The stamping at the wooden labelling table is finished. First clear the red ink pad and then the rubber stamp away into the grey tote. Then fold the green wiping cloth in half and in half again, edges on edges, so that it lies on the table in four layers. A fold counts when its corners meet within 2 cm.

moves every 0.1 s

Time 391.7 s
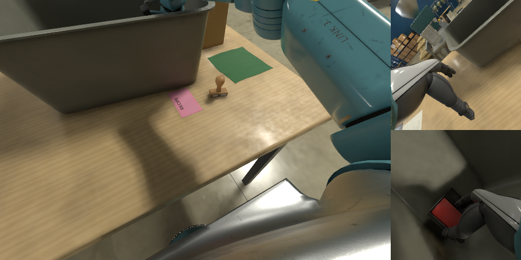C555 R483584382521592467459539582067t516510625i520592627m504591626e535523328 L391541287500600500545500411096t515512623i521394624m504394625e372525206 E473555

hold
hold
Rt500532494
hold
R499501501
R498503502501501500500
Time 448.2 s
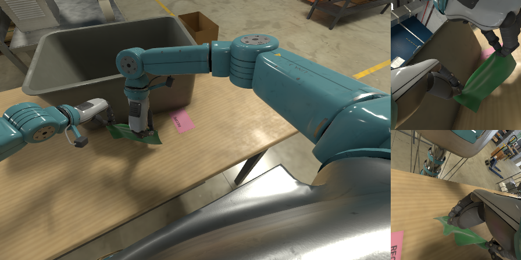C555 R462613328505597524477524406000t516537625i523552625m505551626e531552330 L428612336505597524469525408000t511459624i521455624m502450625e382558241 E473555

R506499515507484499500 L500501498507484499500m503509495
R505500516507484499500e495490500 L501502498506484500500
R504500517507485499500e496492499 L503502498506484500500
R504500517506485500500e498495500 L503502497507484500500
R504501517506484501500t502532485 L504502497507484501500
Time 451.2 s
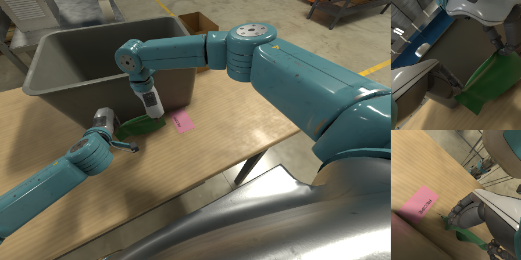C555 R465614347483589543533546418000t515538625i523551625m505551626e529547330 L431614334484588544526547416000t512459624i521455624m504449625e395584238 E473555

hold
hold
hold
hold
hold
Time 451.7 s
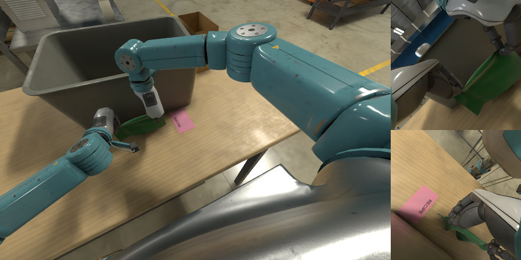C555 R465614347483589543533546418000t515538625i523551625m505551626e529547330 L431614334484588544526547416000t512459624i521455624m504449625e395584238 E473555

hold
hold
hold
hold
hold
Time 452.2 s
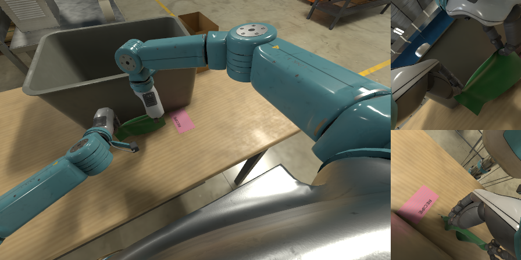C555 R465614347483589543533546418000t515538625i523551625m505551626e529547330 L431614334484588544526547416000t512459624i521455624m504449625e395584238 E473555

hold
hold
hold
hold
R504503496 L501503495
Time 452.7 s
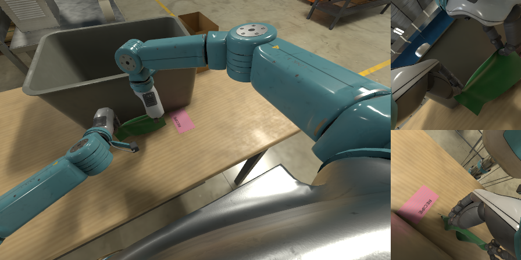C555 R465614347483589543533546418000t515538625i523551625m505551626e529547330 L431614334484588544526547416000t512458624i521455624m504449625e395584238 E473555

R506506489 L504507489
R508509483 L506510483
R509512480 L507512479
R509516478 L508516477e499507488
R510519477e510507502 L509520476
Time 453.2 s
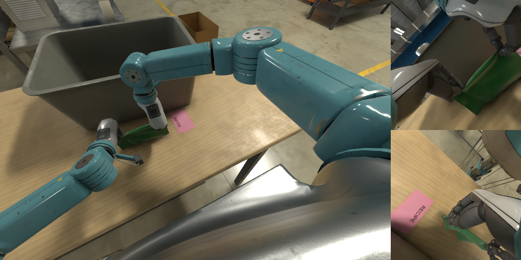C555 R468618340483588543533547418000t515538625i523551625m505551626e533550331 L434617327484588545526547416000t512459624i521455624m504449625e395588233 E473555

R510521477 L509522476
R510521477 L509522476
R511522477 L509523477
R511522477 L509523477
R510521477 L509523476
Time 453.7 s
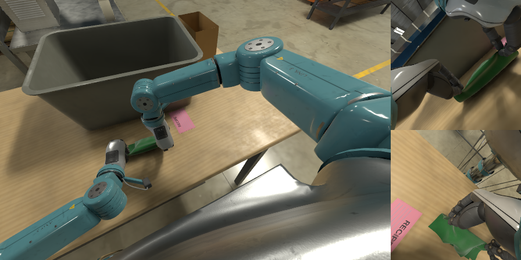C555 R473628328483588544533547418000t515538625i523551625m505551626e536555331 L439628315484588545526547416000t512459624i521455624m504449625e397593224 E473555

R510520476 L509521475e503506486
R510514478 L508516478
R509509482 L506511481
R507506486 L505507485
R505504490 L504505489
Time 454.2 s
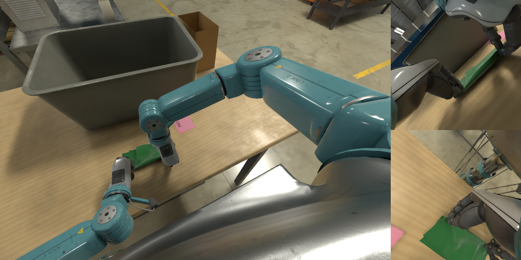C555 R477636317483588544533547418000t515538625i523551625m505551626e538559330 L443636304484588545526547416000t512459624i521455624m504449625e398596218 E473555

R503502494
R502501498 L500502498
hold
hold
hold
hold
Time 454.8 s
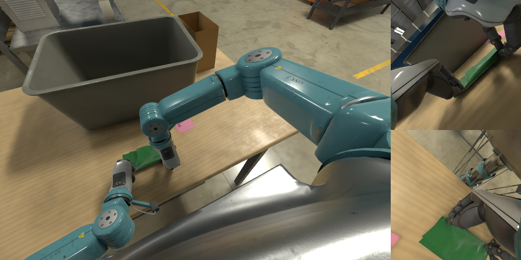C555 R478637315483588543533547418000t515538625i523551625m505551626e538560330 L444636302484588545526547416000t512459624i521455624m504449625e399596217 E473555

hold
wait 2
R501499500t503528488i497487494m500491495 L499500499t506478490i498513494m500507496
R501498500t502510495i498501498m500503498 Lt505494497i499497500m500495499
R501497500t501490499i500517501m500514500 L499499499t504514500i500480502m500486499
R501497500t501482500i499519501m500517500 L499498500t504521501i500475502m501483500
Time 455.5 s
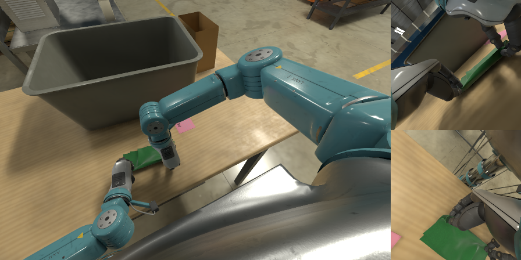C555 R478636315484588544533547418008t515536624i522559625m504560626e539560331 L444636301483588544526547416006t513464623i521444625m504441624e399596217 E473555

R500497500t501478500i500521500m500518499 L500497500t505523501i500477500m500482500
R500496498t500487500i499510500m500512499 L501496499t501513501i500486500m500489501
R502494492t500496500i500504500m500505500 L503494493t500504500i500495499
R505490487499501500500 L506491487498501500500
R506484485495503499500 L506485485495503499500
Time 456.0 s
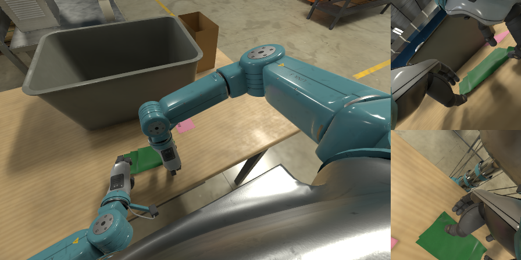C555 R480632311484589542532545417039t516520624i521574625m504574625e540558331 L446632298484589543525545414039t515480624i521427625m504427625e398596216 E473555

R505479488491505498500e505490503 L504479488491506498500e488488503
R502477496488507497500 L501477496488508498500e483482511
R499478503487509497500 L500479502487511498500
R501484508488512498500 L500485506488514499500
R504491510491515500500 L500491508491516500500
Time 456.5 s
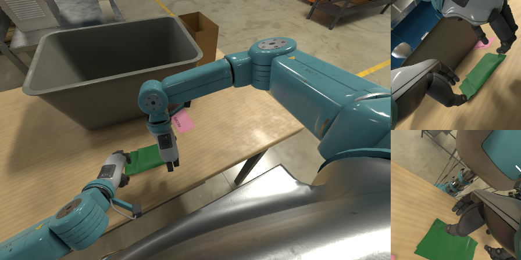C555 R481622310493597525518526405039t516520624i521573625m504573625e543555332 L446623297493596526508527404038t515480624i521427625m504427625e390587220 E473555

R506497512494517501500 L500497509494517500500
R507499513495518501500 L499500510496517501500
R508500513496518501500 L499501510496518501500
R508500513496517501500 L500502510496518501500
R508500512496517501500 L500502510497518501500
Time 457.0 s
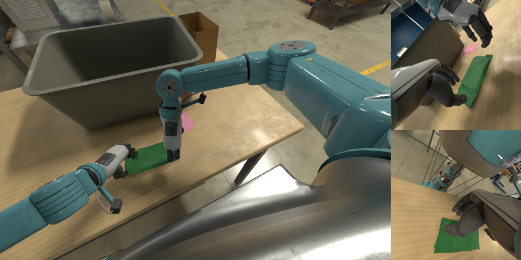C555 R485622317498598518487518402039t516520624i521573625m504573625e554556333 L447623302498598520476519405038t515480624i521427625m504427625e384578224 E473555

R508500512496517501500 L500501510497518501500
R507500513496517501500 L500501509496518501500e492478513
R508501513496517501500 L500502509496518501500e493477516
R508501513496518501500e520499498 L500502510496518501500
R508500513496518501500e519498498 L500501510496518501500
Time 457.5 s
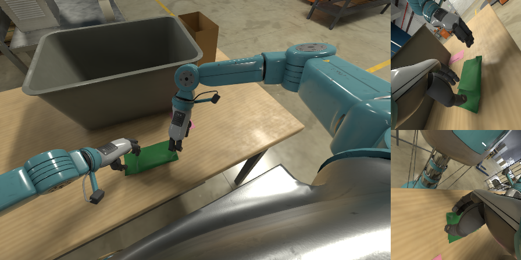C555 R489622322501599512459511409039t516520624i521573625m504573625e564557332 L447624306501599514448512415038t515480624i521427625m504427625e380567231 E473555

R508499513496517501500e518498497 L500501510496518501500
R508500513496517501500 L500502510496518501500
R508501513496517501500 L500501510496518501500
R508501513496517501500 L501501510496518502500
R507500511497515501500 L500502510496518502500
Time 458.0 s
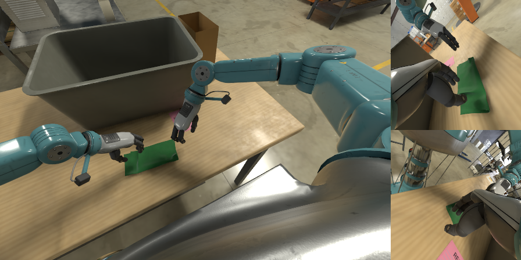C555 R494622329502600503430503428039t516520624i521573625m504573625e573557330 L447625312501600506421505438038t515480624i521427625m504427625e382556242 E473555

R506500509498513501500 L500502509496518501500
R504500507498510501500 L501501508497516501500
R504500506498508501500 L501501507498514501500
R503500504499506501500 L501501506498511501500
R502500502499503500500 L501501504498508500500
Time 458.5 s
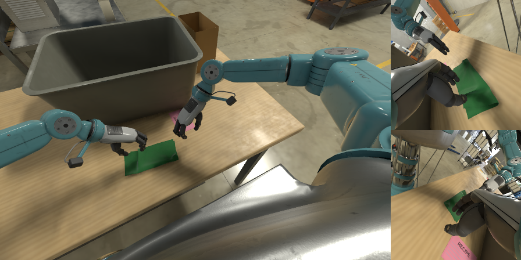C555 R496622332500600500420500440039t516520624i521573625m504573625e578557328 L447626315500600501409501458038t515480624i521427625m504427625e387557250 E473555

L500500503499505500500
L500500501499504500500
L500500501
hold
hold
hold
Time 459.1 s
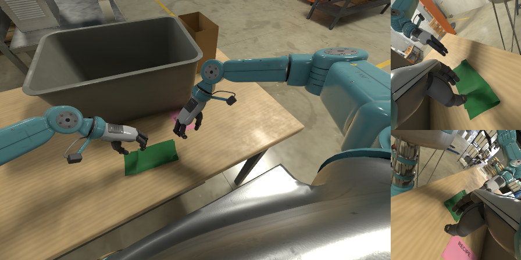C555 R496622332501600499420500440039t516520624i521573625m504573625e578557328 L447626316501600500407500464038t515480624i521427625m504427625e389558251 E473555

L501505504501501501500t500502500i500498500m500498500
L502512508501503501500
L503519510500504500500
L503522509500504500500
L502520506
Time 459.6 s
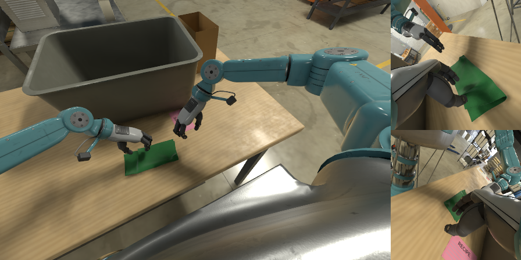C555 R496622332501600499420500440039t516520624i521573625m504573625e578557328 L448634320500600500405500469042t515482624i521425625m504425625e394563255 E473555

L501515503
L500511501e504503503
L499508501
L499505501
L500503500
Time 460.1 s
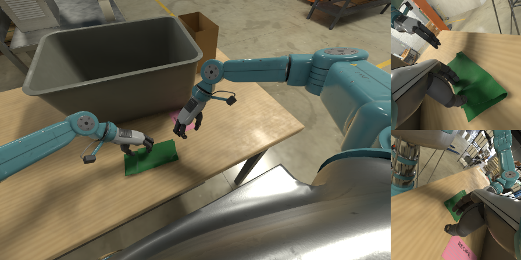C555 R496622332501600499420500440039t516520624i521573625m504573625e578557328 L448638321500600500405500469042t515482624i521425625m504425625e396565256 E473555

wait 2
L500501500
L499502500
L499502500
L499502500
hold
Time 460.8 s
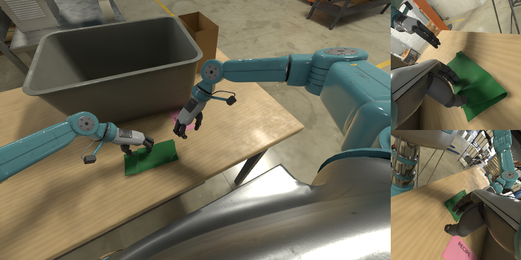C555 R496622333501600499420500440039t516520624i521573625m504573625e578557328 L448639321500600501405500469042t515482624i521425625m504425625e396566256 E473555

hold
L499502500500500501500t500503500i500497500m500497500
L498502499t500510500i500491500m500490500
L497502499t500516500i500487501m500484500
L496502499t500517500m500483500
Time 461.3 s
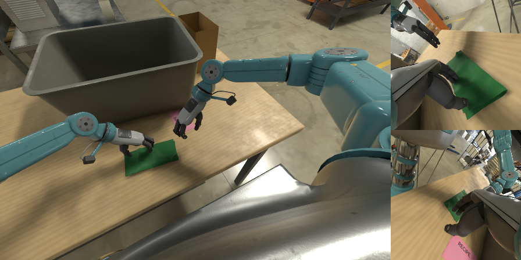C555 R496622333501600499420500440039t516520624i521573625m504573625e578557328 L447639321499600501405500469062t515492624i521415626m504415625e396566256 E473555

L496502499t500513499i500492500m500485500
R500500501 L497502498t500508499i500495499
L497502498t500501500m500497500
L497502498t500485501i500507500m500506500
L496501498t501473500i500515500m500512500
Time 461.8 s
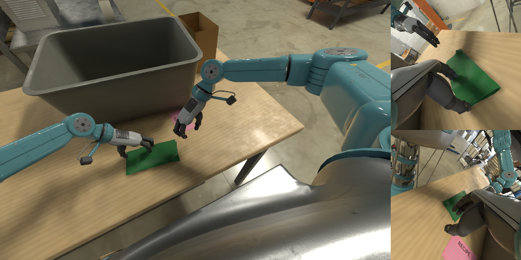C555 R496622333501600499420500440039t516520624i521573625m504573625e578557328 L445639320500600501405500469069t515494625i521413625m504408624e395566254 E473555

L497502498t500496500i500501500m500505501
Lt500497500i500505500m500504501
Lt500491498i500511499m500507500
hold
Lt500493499i500507499m500505500
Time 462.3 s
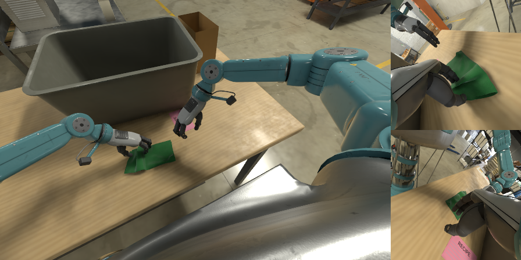C555 R496622333501600499420500440039t516520624i521573625m504573625e578557328 L445639320500600501405500469039t516477623i521427625m504419624e394566254 E473555

Lt500498500i500504500m500505500
Lt500501501i500501501
Lt500502501
Lt500501500i500501500
Li500502500m500502501
hold
Lt500502501i500498501m500500501
Lt500509501i500490501m500494501
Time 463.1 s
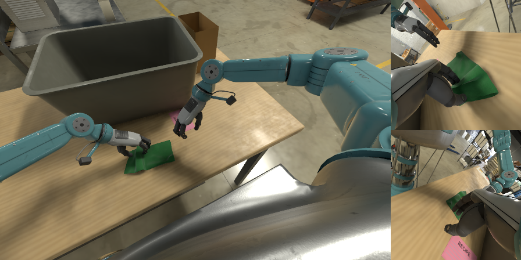C555 R496622333501600499420500440039t516520624i521573625m504573625e578557328 L445639320500600501405500469038t515479624i521429626m504423625e395566254 E473555

Lt500516501i500483500m500489500
Lt500515500i500482500m500488500
L500503500t500512500i501485499m500489500
Lt500508499i501490499m500492500
Lt500506499
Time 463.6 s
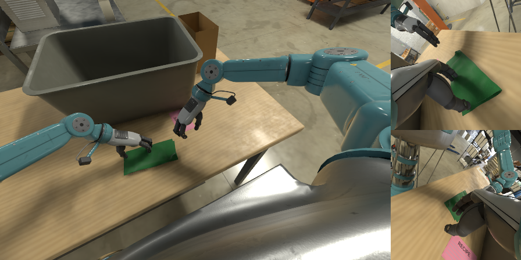C555 R496622333501600499420500440039t516520624i521573625m504573625e578557328 L445639320500600501405500469071t515496625i521409625m504411625e395566254 E473555

Li500499500m499496500
Li500503501m499497501
L500501499t500497501m500499501
Lt500491501i499505501m500502501
L500501500t500486501i499508500m500505500
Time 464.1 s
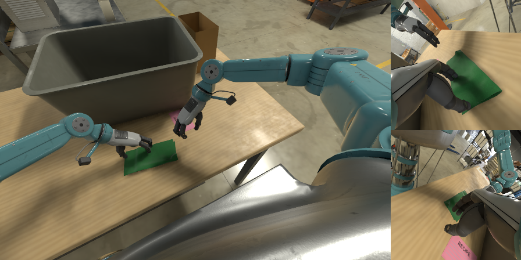C555 R496622333501600499420500440039t516520624i521573625m504573625e578557328 L445639320500600501405500469069t515494625i521411626m504409625e394566254 E473555

Lt501482500i499510500m500507500
Li500508500
Lt500493499i500506500m500506500
Li500505499m500507500
Lm500506500
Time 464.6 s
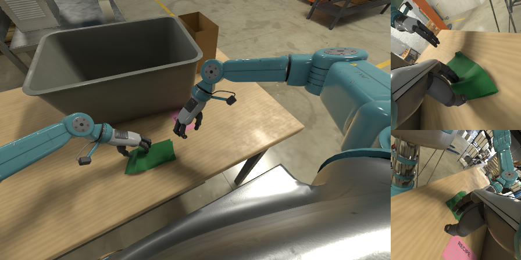C555 R496622333501600499420500440039t516520624i521573625m504573625e578557328 L445639320499600501405500469044t515479624i521422625m504419625e395566254 E473555

Lm500505500
Lt500501500i500501500
Lm500503500
hold
L500500500t500501500
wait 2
L500500500
L500499500
hold
